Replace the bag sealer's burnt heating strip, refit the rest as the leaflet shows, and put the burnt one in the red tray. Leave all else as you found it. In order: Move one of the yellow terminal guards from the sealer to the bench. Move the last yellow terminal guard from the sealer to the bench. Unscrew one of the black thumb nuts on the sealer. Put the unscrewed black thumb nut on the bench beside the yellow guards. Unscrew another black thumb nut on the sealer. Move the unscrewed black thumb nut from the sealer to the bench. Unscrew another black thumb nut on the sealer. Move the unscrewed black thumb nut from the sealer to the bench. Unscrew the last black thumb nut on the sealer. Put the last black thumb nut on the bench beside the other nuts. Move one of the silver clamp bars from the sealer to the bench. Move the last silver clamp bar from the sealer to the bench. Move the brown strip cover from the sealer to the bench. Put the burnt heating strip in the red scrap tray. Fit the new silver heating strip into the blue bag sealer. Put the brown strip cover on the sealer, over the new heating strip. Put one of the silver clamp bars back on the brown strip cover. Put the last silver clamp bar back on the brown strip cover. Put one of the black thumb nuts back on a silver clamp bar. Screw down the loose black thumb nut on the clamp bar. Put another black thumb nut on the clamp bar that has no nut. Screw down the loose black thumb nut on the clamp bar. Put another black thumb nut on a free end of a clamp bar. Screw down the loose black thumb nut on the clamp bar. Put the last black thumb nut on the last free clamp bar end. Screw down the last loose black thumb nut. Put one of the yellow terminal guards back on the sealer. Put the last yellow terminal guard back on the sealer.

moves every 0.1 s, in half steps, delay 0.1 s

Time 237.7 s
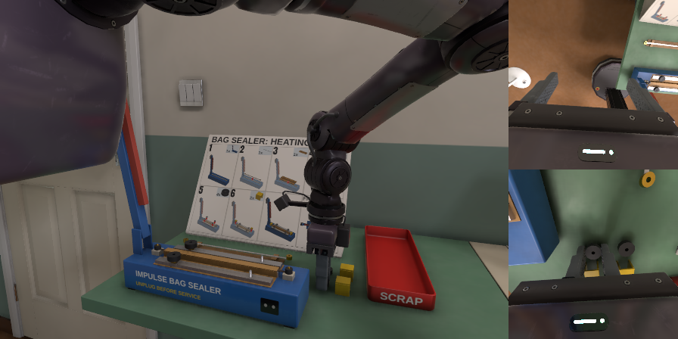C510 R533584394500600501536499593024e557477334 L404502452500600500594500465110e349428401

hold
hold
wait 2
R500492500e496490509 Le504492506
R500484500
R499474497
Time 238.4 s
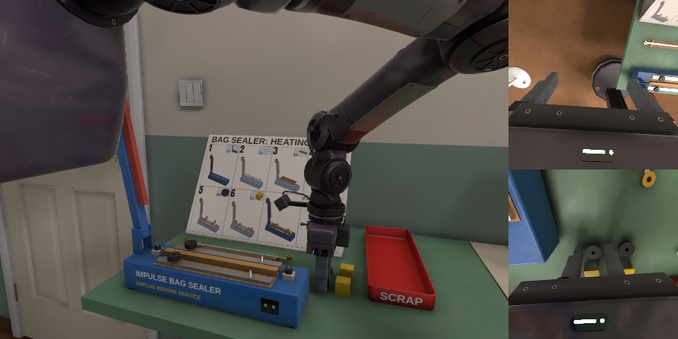C510 R533584393500600500536500593033e557476334 L404502452500600500594500465110e349427401

R497466496
R491458500500508500500
R482456500500518500500
R473454500500526500500
R468454502500532500500
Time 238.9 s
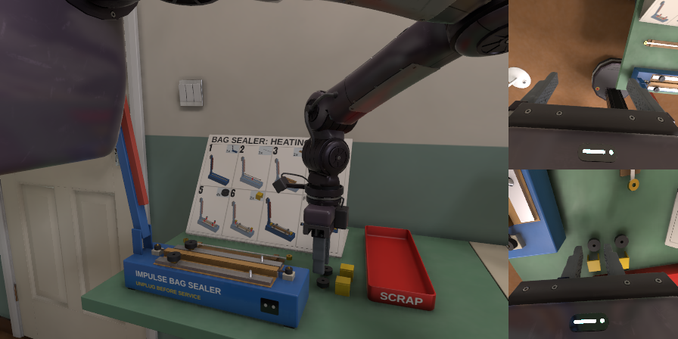C510 R531574394500600500543500590033e558473332 L404502452500600500594500465110e349427401

R467454504500534500500
R465456503500534500500
R454470502500534500500e491484527
R445484504499534502500e485482539
R444488506499536502500e483490543
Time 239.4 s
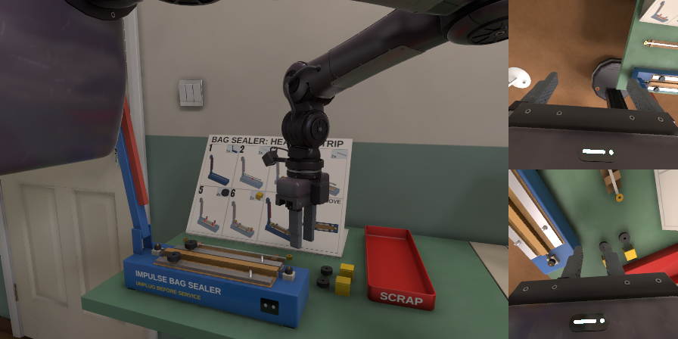C510 R521563395500600501569499572033e557470335 L404502452500600500594500465110e349427401

R442490505500536500500e481490542
R443490503500534500500e479486543 Le505498503
R444488506500534500500e475480546 Le507496504
R444490506500534500500e473482545
R444490506500534500500e472492542
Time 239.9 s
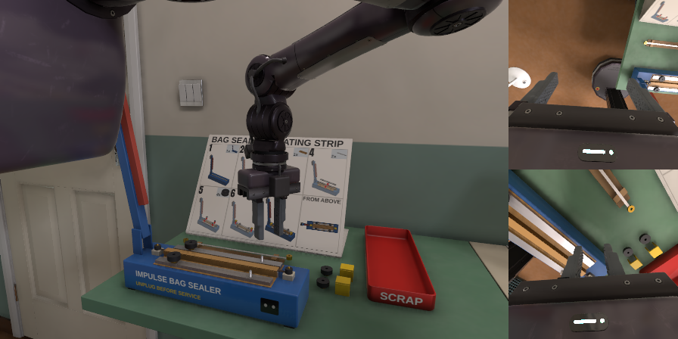C510 R507561397500600500588500548033e552465346 L404502452500600500594500465110e349426401

R440494504500536500500e470496543
R437498505500536500500e463492547
R437500506500534500500e462498546
R435502506500534500500e460508545
R433502505501534503500e460512540
